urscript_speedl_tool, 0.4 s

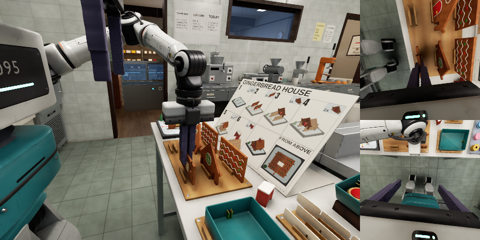R -134 20 339, 0 100 0, 16 0 -99, 128. L 24 263 410, 0 100 0, 96 0 27, 5. Camera 1193, 1 33 94, 100 -2 0

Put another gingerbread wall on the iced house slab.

speedl(in_tool([0.000, 0.000, 0.000, 0.00, 0.00, 0.00]), a=5) # right
rq_move(0) # right
speedl(in_tool([0.050, 0.003, -0.090, 0.00, -0.01, 0.29]), a=5) # left
rq_move(244) # left
